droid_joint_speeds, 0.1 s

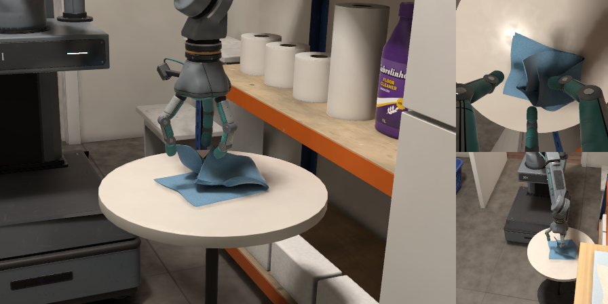R joints -22 65 65 -15 58 -82, 648 238 543, 0 0 -100, 3 100 0, 68, tips 0 -54 147, 31 18 146, -31 18 147. Torso joints 272. Camera 1645 -152 896, -87 38 -32, 39 92 3

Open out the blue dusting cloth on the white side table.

[0.09, -0.01, 0.10, 0.03, -0.11, -0.05, 0.52, 0.000, 0.000, 0.000, 0.000, 0.000, 0.000, 0.000, 0.000, 0.000, 0.000]
